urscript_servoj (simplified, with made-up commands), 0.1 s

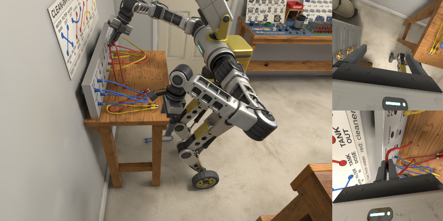R joints 101 38 -75 97 77 -88 131, 546 -139 1089, 54 12 -84, -80 -25 -55, 7. L joints 118 91 -94 124 -83 100 -146, 337 380 1012, 20 0 -98, 0 -100 0, 110. Torso joints 355. Base. Camera 442 920 1590, -14 -71 -69, -99 15 4
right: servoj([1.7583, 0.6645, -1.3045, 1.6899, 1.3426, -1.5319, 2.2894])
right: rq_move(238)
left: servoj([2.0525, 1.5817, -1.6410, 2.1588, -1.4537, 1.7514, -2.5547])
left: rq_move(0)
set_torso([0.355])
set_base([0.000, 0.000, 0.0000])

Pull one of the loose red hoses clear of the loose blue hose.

right: rq_move(255)
